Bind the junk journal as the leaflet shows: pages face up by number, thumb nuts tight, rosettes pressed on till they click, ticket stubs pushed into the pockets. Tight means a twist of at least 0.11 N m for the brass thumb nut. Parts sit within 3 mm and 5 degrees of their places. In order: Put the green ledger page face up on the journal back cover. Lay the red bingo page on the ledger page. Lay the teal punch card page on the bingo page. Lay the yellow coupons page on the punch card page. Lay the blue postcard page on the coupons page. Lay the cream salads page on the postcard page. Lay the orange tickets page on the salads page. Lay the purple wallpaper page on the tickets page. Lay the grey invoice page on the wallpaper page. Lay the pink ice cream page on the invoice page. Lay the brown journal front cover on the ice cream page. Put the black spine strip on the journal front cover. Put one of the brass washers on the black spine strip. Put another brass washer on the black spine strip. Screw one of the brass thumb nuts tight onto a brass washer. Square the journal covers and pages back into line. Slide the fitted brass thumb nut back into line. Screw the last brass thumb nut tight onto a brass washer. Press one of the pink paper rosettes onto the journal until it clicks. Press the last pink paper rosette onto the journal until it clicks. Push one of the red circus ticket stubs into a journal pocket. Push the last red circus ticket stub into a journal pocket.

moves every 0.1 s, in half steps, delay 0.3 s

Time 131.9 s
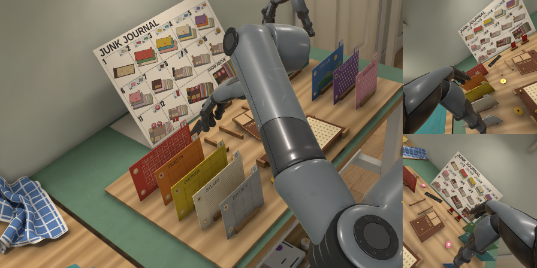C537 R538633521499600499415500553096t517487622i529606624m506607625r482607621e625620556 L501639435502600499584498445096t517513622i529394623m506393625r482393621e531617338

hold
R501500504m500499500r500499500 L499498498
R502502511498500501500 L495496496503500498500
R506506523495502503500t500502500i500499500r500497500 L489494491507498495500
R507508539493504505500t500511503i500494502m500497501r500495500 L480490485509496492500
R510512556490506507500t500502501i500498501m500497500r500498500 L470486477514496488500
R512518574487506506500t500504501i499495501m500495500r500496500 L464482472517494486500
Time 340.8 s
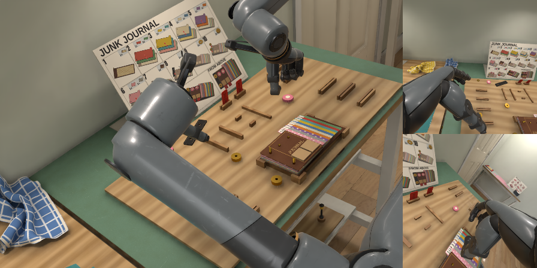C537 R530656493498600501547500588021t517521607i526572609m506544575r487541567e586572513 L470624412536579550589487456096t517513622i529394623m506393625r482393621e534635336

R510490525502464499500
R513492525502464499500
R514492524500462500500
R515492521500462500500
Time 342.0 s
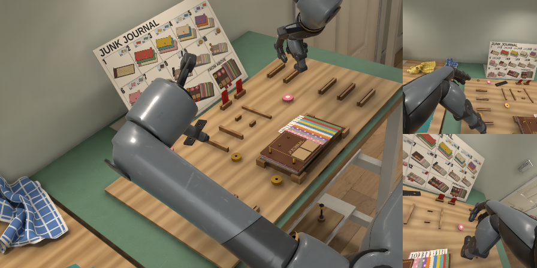C537 R539651508499600499464500593021t517521607i526572609m506544575r487541567e613564531 L470624412536579550589487456096t517513622i529394623m506393625r482393621e534635336

R520494518500462500500
R521496517500464500500
R520496515500464500500
R521496512500462500500
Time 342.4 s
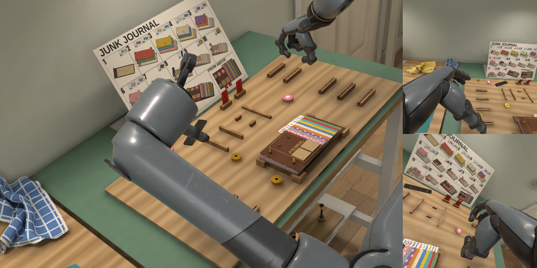C537 R543650512498600499439500579021t517521607i526572609m506544575r487541567e627567538 L470624412536579550589487456096t517513622i529394623m506393625r482393621e534635336

R521496512500462500500
R519496514500464500500
R519496514500464500500
R521496512500462500500
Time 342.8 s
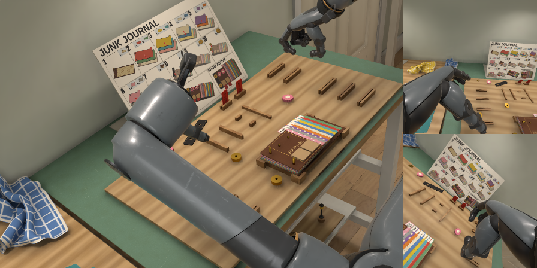C537 R547649515498600499419499559021t517521607i526572609m506544575r487541567e641573544 L470624412536579550589487456096t517513622i529394623m506393625r482393621e534635336

R521496512499462498500
R519496514499464498500
R518496512500468500500
R514496510498474501500
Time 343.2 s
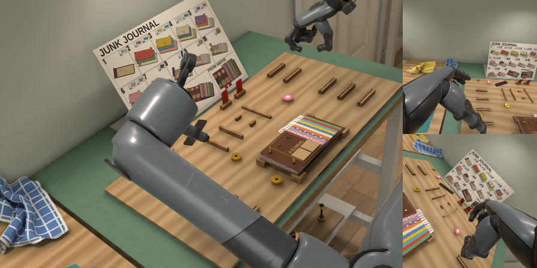C537 R551648518499600499406500534021t517521607i526572609m506544575r487541567e654582546 L470624412536579550589487456096t517513622i529394623m506393625r482393621e534635336

R509498506500482500500
R505498504500488500500
R503498501
R503500501500498500500
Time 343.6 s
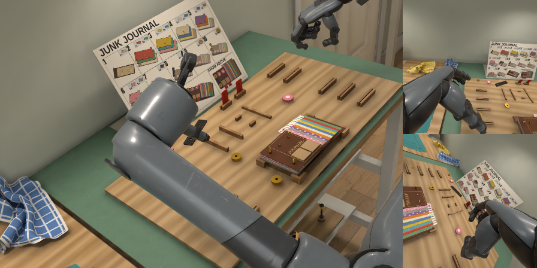C537 R555647520499600499401499514021t517521607i526572609m506544575r487541567e662587546 L470624412536579550589487456096t517513622i529394623m506393625r482393621e534635336

hold
hold
hold
Lm500501500
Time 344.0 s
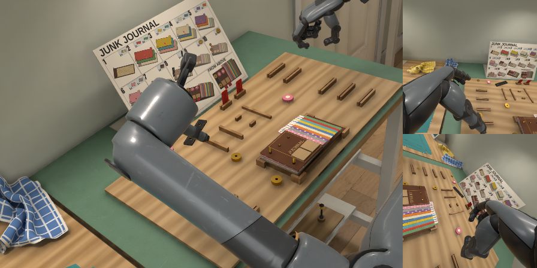C537 R555647520499600499401499512021t517521607i526572609m506544575r487541567e663588546 L470624412536579550589487456096t517513622i529394623m506393625r482393621e534635336

Lm500515500r501508501
Lm500547486r503537497
Li500501500m500555466r505562472
Lm500543454r504555453
Lm500519464r502528452
Lr500506472
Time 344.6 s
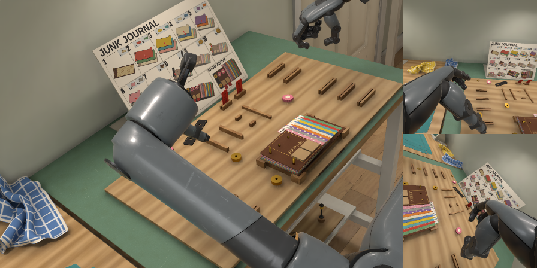C537 R555647520499600499401499512021t517521607i526572609m506544575r487541567e663588546 L470624412536579550589487456080t517513622i529394624m506438611r485432616e534635336

Lr500500490
Lr500500496
L501502502
L500504507498500501500
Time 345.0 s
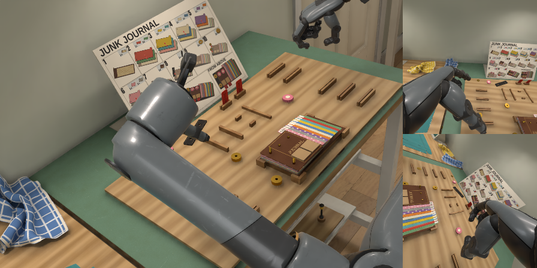C537 R555647520499600499401499512021t517521607i526572609m506544575r487541567e663588546 L470624412536579550589487456071t517513622i529395624m506456575r487460569e534635336

L500508517497498502500t500498501i500501501
L500514529495498503500
L501524540493498505500t500499500i500504501
L502530552490496507500t500495502i499509503m500500499r500500499
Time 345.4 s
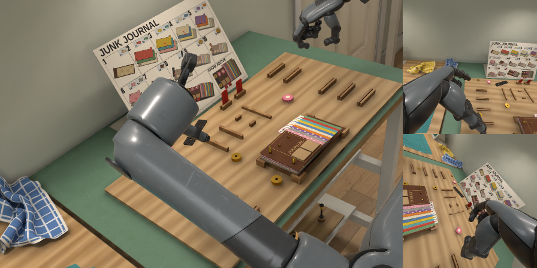C537 R555647520499600499401499512021t517521607i526572609m506544575r487541567e663588546 L470625414535580549589487456070t517513622i529395624m506457575r487460567e534635336

L503536561488494508500t500495501i500504501m500499500r500499500
L503538571487494509500t500491502i500506501r500500499
L503542575485494510500t500482503i499514502m500500498r500500498
L502542577485494510500t500497500i500501499m500501500r500500501
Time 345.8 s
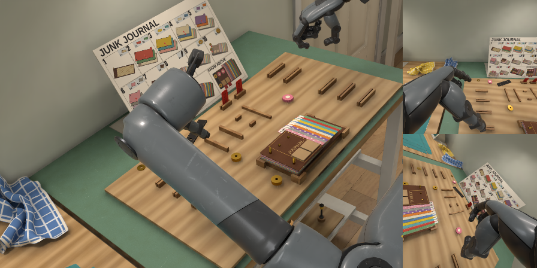C537 R555647520499600499401499512021t517521607i526572609m506544575r487541567e663588546 L471632425531584544591488459062t517508623i528402626m506456575r487460566e532633338

L502544577488494511500t500500499i500499499r500500501e465502541
L502544577488496511500t500504498m500500501
L502544577485496510500t500499499i500501499
L500544578485494510500t500496499
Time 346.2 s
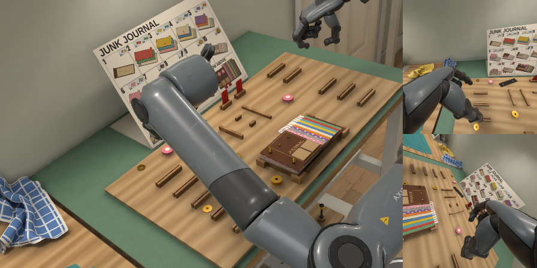C537 R555647520499600499401499512021t517521607i526572609m506544575r487541567e663588546 L471641441523591535593491464051t517499624i528407626m506457574r487460566e525631345

L503544578488494511500t500495496i500506496
L504544577487494509500t500495495
L503542575485494510500t500495493i500506493
L502542577485494510500t500496493i500505493e475516580
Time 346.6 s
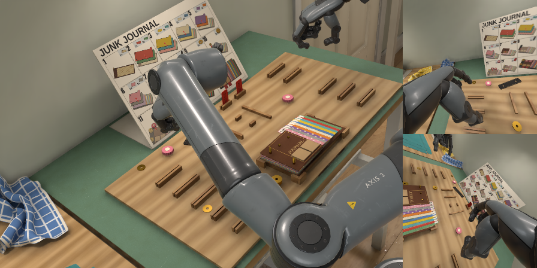C537 R555647520499600499401499512021t517521607i526572609m506544575r487541567e663588546 L471651457515595526595494468047t517496623i528409624m506456575r487460566e517632358

L502544577486494512500t500496493i500505493
L503546575486494512500t500496493i500504493
L502546574487496509500t500495494i500505493
L503544571487496509500t500495496i500505496
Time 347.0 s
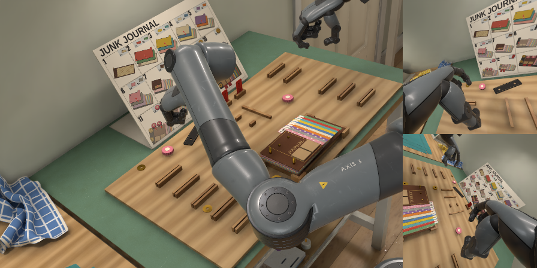C537 R555647520499600499401499512021t517521607i526572609m506544575r487541567e663587546 L471660473507599516596497473037t517490614i527418616m506456575r487460566e511635375

L502544567488494508500t500492499i499507499m500500499r500500499
L502542559491496508500t500498499i500501499m500500501r500500501
L500542549493498507500t500498499i500502499m500500501r500500501e508514558
L497540538495498503500r500500501
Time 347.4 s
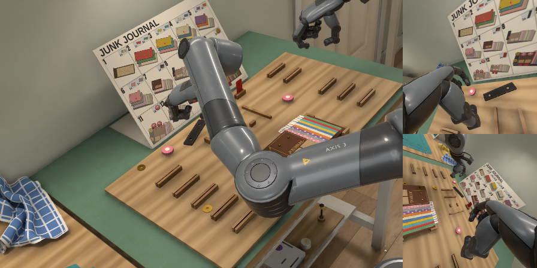C537 R555647520499600499401499512021t517521607i526572609m506544575r487541567e663587546 L471670488501600506597501477027t517484608i527424610m506456575r487460566e509636393

L496540527497498502500t500499500e502498530
Re501500497 L496538519
L496534515
L497532514
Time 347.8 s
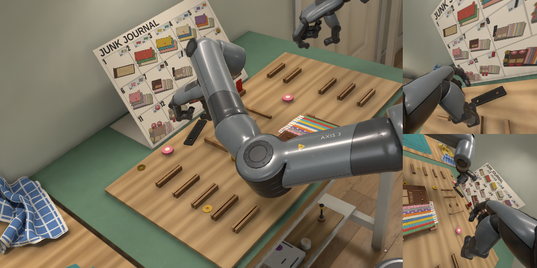C537 R555647520499600499401499512021t517521607i526572609m506544575r487541567e663588546 L471679497497600501598503478024t518482607i526426609m506456575r487460567e511638404

L497530509
L496522508e500498507
R500500500 L499514506
L499508503e497488502
